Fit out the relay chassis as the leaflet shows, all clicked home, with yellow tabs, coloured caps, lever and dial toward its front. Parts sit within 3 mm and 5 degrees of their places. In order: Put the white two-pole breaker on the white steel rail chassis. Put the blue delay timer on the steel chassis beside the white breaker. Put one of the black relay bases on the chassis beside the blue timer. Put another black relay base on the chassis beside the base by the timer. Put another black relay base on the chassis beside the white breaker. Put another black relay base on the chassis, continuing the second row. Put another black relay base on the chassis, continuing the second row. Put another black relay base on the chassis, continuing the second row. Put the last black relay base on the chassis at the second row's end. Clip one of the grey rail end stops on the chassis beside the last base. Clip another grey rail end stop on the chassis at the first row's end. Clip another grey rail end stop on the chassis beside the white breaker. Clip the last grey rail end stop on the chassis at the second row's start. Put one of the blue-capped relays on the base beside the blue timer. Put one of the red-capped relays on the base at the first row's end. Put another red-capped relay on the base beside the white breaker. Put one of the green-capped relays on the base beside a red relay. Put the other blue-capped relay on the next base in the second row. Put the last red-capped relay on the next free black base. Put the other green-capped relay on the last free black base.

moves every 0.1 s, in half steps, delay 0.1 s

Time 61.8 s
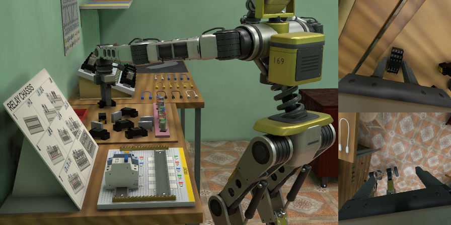C515 R596569762500600500582500557110e662544762 L435612709500600500548500413041e478550651

hold
hold
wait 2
L500490500
L502478499
L503454496498496501500
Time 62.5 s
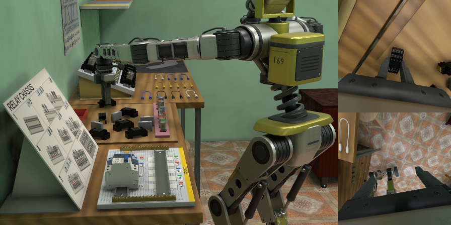C515 R596569762500600500582500557110e662544762 L435611709500600500548500413028e478550651

L505434488498490501500
L511426469500480500500
L515430447502468499500
L523446423499452498500
L530464406499440498500
